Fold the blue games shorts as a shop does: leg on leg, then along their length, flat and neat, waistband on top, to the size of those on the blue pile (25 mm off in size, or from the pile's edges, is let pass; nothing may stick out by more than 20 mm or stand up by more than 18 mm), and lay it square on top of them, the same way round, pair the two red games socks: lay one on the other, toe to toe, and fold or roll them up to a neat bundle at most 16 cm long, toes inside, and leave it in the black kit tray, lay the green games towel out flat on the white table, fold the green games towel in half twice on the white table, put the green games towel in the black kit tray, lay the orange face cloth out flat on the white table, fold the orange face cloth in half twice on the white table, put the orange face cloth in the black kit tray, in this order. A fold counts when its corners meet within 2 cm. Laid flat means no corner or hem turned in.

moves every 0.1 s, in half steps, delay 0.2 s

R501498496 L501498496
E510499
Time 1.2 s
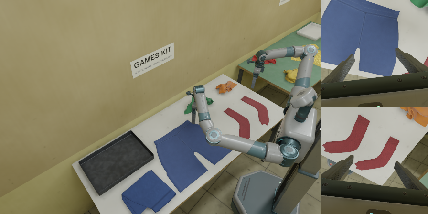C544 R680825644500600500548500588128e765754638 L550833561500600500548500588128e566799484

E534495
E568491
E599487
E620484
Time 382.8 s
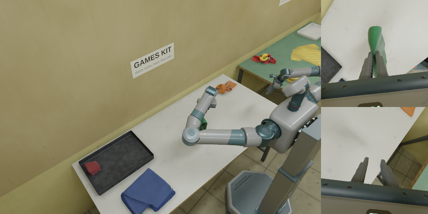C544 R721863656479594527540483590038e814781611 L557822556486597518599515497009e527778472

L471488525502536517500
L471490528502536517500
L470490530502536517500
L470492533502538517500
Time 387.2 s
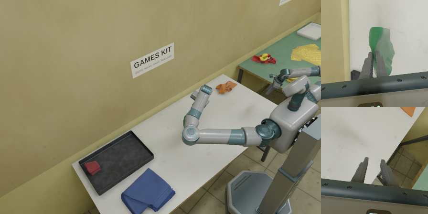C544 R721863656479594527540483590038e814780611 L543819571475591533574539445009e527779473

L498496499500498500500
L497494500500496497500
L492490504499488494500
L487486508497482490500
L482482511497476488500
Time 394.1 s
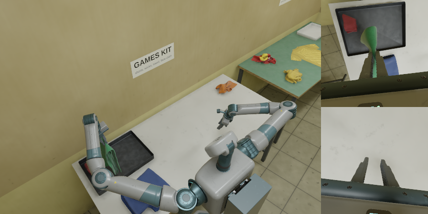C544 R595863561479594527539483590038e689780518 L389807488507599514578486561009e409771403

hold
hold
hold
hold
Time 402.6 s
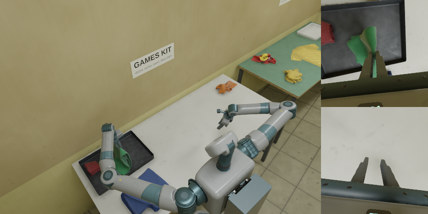C544 R595863562478594527539483591038e688780517 L402850512507598518579483559009e412794416

L472434483494500511500
L469434481496498512500
L466434478496498512500
L465440477496500512504
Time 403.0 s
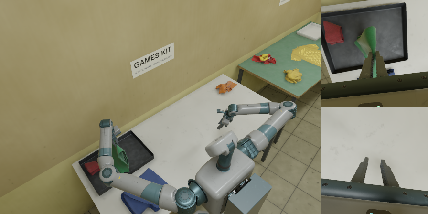C544 R595863562478594527539483591038e688781517 L397838509501599515580490560009e412785416

L463446473494500511500
L463454473494500511500
L458464469494500511500
L455470467494500511500
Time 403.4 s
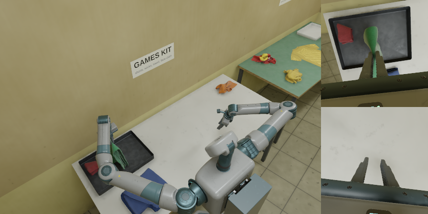C544 R595863562478594527539483591038e688781517 L392829506495599513580496560009e412780416

L451476462495500509500
L450480460494500508500
L448484459494500508500
L453488463494500508500
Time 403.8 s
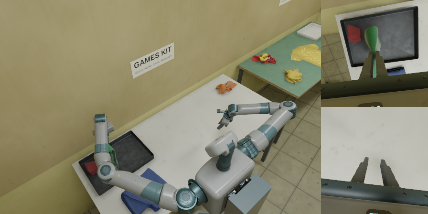C544 R595863562478594527539483591038e688781517 L384824502490599509580503560009e411777414

L463492469
L475496477498500506500
hold
hold
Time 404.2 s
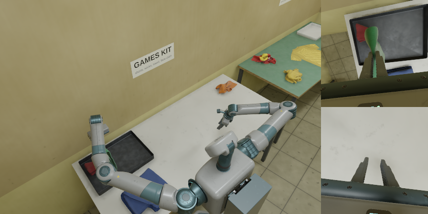C544 R595863562478594527539483591038e688781517 L376822496486599506580507560009e411775412

hold
hold
hold
hold
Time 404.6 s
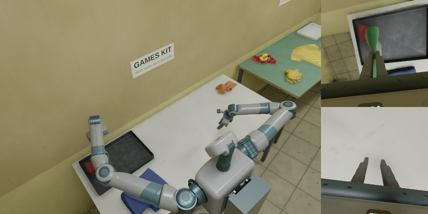C544 R595863562478594527539483591038e688781517 L374822494484599506580509560009e410775411

hold
hold
hold
hold
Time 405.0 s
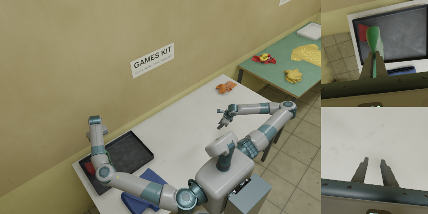C544 R595863562478594527539483591038e688781517 L374822494484599506580509560009e410775411

hold
hold
hold
hold
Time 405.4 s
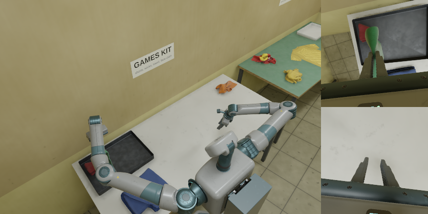C544 R595863562478594527539483591038e688781517 L374822494484599506580509560009e410775411

hold
hold
hold
hold
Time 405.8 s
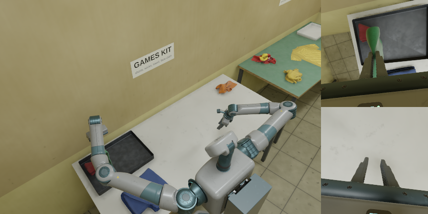C544 R595863562478594527539483591038e688781517 L374822494484599506580509560009e410775411

hold
hold
hold
hold
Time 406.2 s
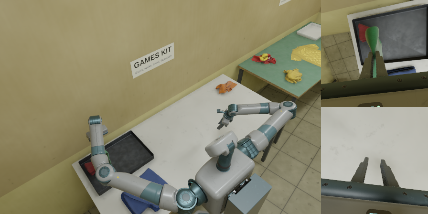C544 R595863562478594527539483591038e688781517 L374822494484599506580509560009e410775411

hold
hold
hold
hold
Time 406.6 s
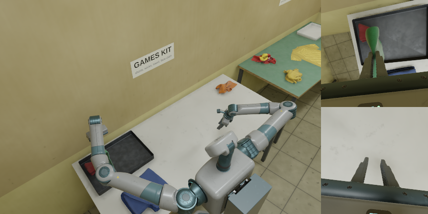C544 R595863562478594527539483591038e688781517 L374822494484599506580509560009e410775411

hold
hold
hold
hold
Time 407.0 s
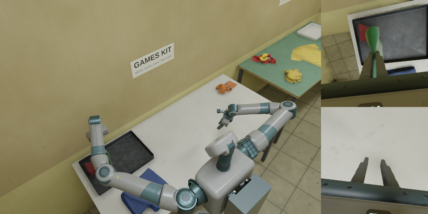C544 R595863562478594527539483591038e688781517 L374822495484599506580509560009e410775411

hold
hold
hold
hold
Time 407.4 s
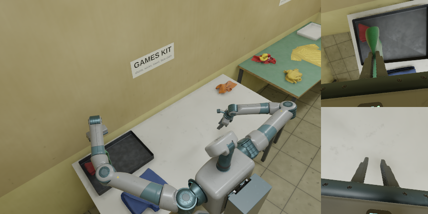C544 R595863562478594527539483591038e688781517 L374822494484599506580509560009e410775411

hold
hold
hold
hold
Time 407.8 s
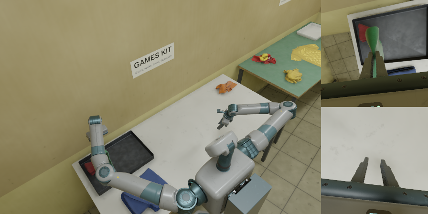C544 R595863562478594527539483591038e688781517 L374822495484599506580509560009e410775411

hold
hold
hold
hold
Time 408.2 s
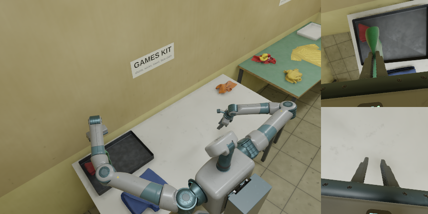C544 R595863562478594527539483591038e688781517 L374822494484599506580509560009e410775411

L498500499500500497500
L497504500499500494500
L496512505499500492500
L495520509497500490500
L496526512497498488500
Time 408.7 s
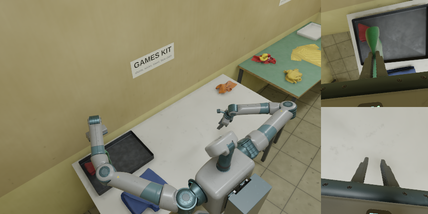C544 R595863562478594527539483591038e688781517 L374823495486599506580508560009e411776412

L496530512497498485500
L500530516497500485500
L506530515498500486500
L518528522499500489500
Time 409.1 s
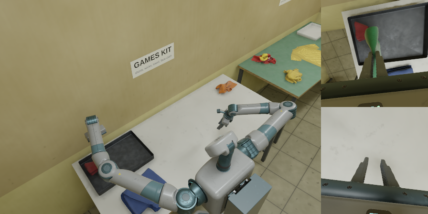C544 R595863562478594527539483591038e688781517 L373827497493600504580503560008e413777418

L531526529500500490500e522508543
L540524534502500491500e519510540
L542522533503500492500e514510534
L542522531503500492500e513514528
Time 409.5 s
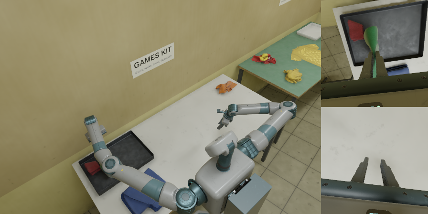C544 R595863562478594527539483591038e688780517 L376832501501600503580498560008e416779425

L542522531506500492500e510518520
L543522529506500492500e508518519
L542520528506500492500
L542518528506500492500
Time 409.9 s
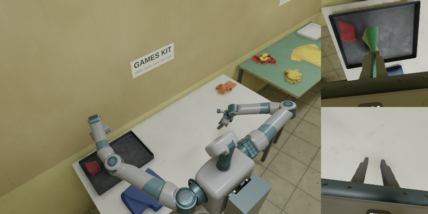C544 R595863562478594527539483591038e688781517 L384837508506600504580493560008e418782429

L542522528505500494500
L542524528505500494500
L540526527505500494500
L540524527505500494500
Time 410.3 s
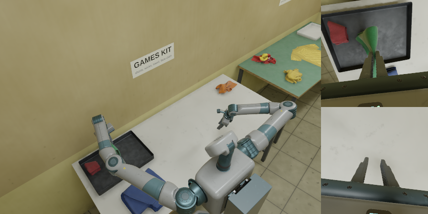C544 R595863562478594527539483591038e688780517 L390841513509599507579488560008e419785431

L539526525
L537528524504500495500
L535528523
L535530523
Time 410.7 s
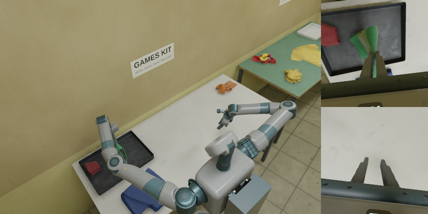C544 R595863562478594527539483591038e688780517 L397846518512599509579485560008e421788433

L535532523
L535532523501500498500
L534532522
L531532519
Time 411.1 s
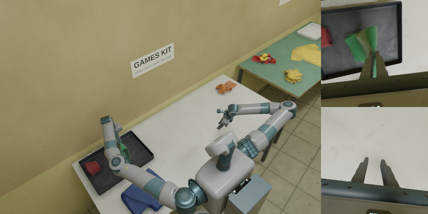C544 R595863562478594527539483591038e688780517 L403851523513599510579484560008e422792436

L528528517
L520520510501500498500e512508514
L513512506e509502512
L507506501
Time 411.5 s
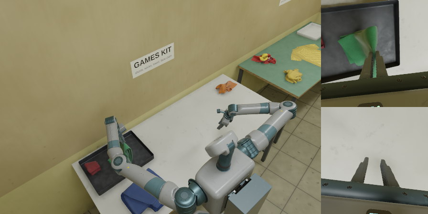C544 R595863562478594527539483591038e688780517 L408856526514599510579483560008e424795438

hold
hold
hold
hold
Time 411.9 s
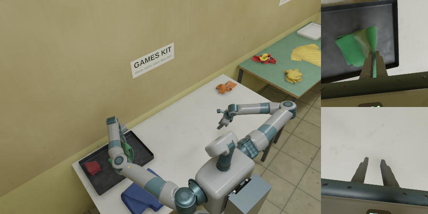C544 R595863562478594527539483591038e688780517 L409858527514599510579483560008e424795438

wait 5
L504500498
L507506501
L514516508503498500500
L519524515503496500500
L525532520503494500500
L527540524500494500500
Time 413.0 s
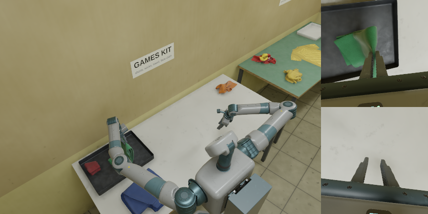C544 R595863562478594527539483591038e688780517 L410859528514598510578483560008e425796438

L529544525500494500500
L529544525502494501500
L529546525503494500500
L527548521503494500500
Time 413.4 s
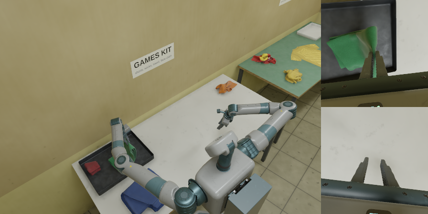C544 R595863562478594527539483591038e688781517 L415866532513598511576483562008e428799442

L524548521503494500500
L524548521
L524550521502496501500
L524550521502494501500
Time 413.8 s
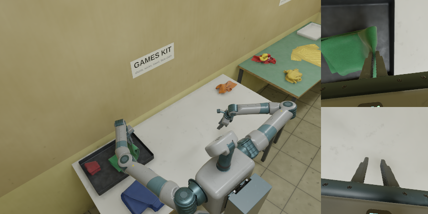C544 R595863562478594527539483591038e688781517 L419874537513598512574482564008e432804445

L524550519503494502500
L525550520503494502500
L524550519503494502500
L522552517504494501500
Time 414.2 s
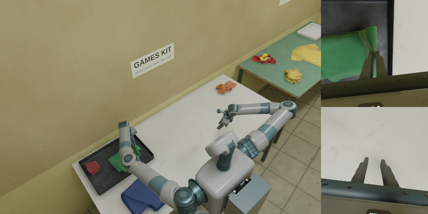C544 R595863562478594527539483591038e688781517 L424884541512598514573482567008e437810449

L520548516
L516542512503496502500e530516521
L512532507
L509522502502498501500
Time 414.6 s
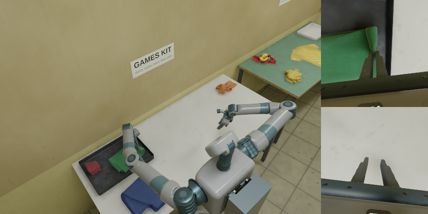C544 R595863562478594527539483591038e688781517 L427893545511598515571482568008e442814452

hold
hold
hold
hold
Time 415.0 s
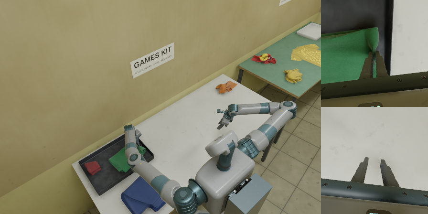C544 R595863562478594527539483591038e688780517 L429896546510598516570482569008e443815453

L501502496500500500525
hold
hold
hold
hold
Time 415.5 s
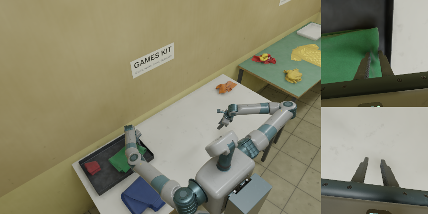C544 R595863562478594527539483591038e688781517 L429897546509598516570482569034e443815453

L501496496
hold
L501494496
L499494494
L499494494
hold
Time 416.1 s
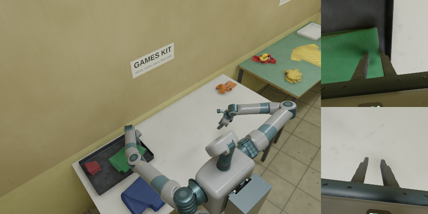C544 R595863562478594527539483591038e688780517 L429896546509598516570482569033e443815453

hold
hold
L501490496500500500508
L501482496
L499466494
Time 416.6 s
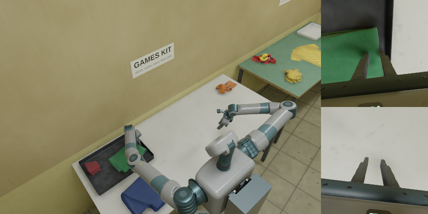C544 R595863562478594527539483591038e688780517 L429896546510598516570482569033e442815453

L497452490
L494444488
L492444481
L488450473497500500500
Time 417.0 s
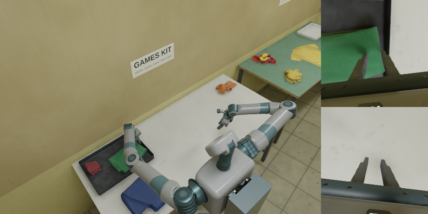C544 R595863562478594527539483591038e688780517 L428891545509598516570482569041e440813451

L484456465494498501500
L481462452494496501500
L477466441494496501500e458482457
L472470432494496501500e454484446
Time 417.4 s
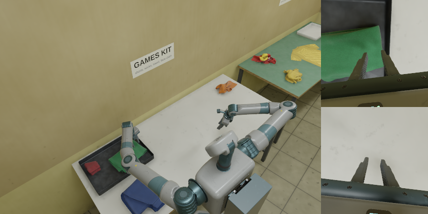C544 R595863562478594527539483591038e688780517 L426883541509599515570484570041e435809447

L470474425494498501500e454484446
L469478422494498501500
L469484422494496501500
L471490424494496501500
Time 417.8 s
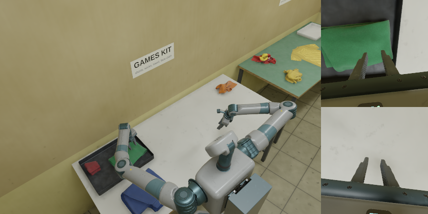C544 R595863562478594527539483591038e688780517 L421878530507599512569486571041e427806438

L471494427494496501500
L472498429494498501500
L473500431494498501500
L475502432494498501500
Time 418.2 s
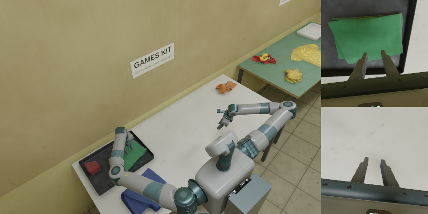C544 R595863562478594527539483591038e688780517 L416876518506599509567489573041e419806427

L474504433494498501500
L472506432494498501500
L472510432e480498451
L477512436496498502500
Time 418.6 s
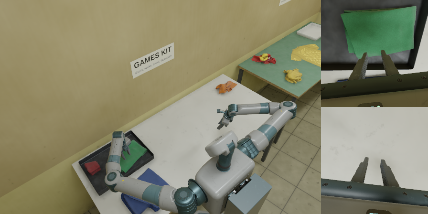C544 R595863562478594527539483591038e688780517 L412877507505600506566492574041e415806418

L479512443496498502500
L483510456
L489508469
L494504482
